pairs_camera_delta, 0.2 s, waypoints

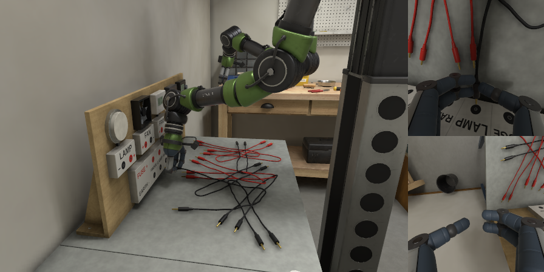R 92 -251 1332, -18 92 36, -19 32 -93, 19, tips 0 -19 129, 12 18 131, -12 18 131. L -97 116 939, 2 83 56, -26 55 -79, 4, tips 0 12 128, 12 -10 129, -12 -10 130. Base. Camera 1252, -2 -95 -33

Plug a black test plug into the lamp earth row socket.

R: position x=+0 y=+0 z=+0 rotation rx=+0.0 ry=+0.0 rz=-0.1 grip=+1 thumb thumb_x=+0 thumb_y=+0 thumb_z=+0 index index_x=+0 index_y=+0 index_z=+0 middle middle_x=+0 middle_y=+0 middle_z=+0 | L: position x=-6 y=-4 z=-1 rotation rx=+0.0 ry=-0.2 rz=+0.4 grip=-4 thumb thumb_x=+0 thumb_y=-8 thumb_z=-4 index index_x=+0 index_y=+7 index_z=-4 middle middle_x=+0 middle_y=+8 middle_z=-4 | base forward=+0 left=+0 turn_left=+0.0
